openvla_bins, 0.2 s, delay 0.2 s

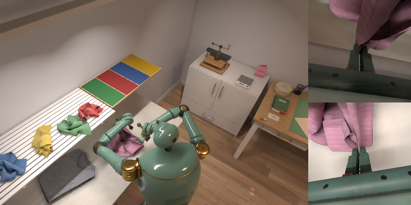R -100 300 1693, -29 56 78, 58 -54 61, 4. L -312 182 1791, -56 27 78, -58 54 -61, 5. Base. Camera 2302, 8 -71 -70

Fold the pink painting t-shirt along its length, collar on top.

128 128 128 128 128 128 10 128 128 128 128 128 128 7 143 105 128
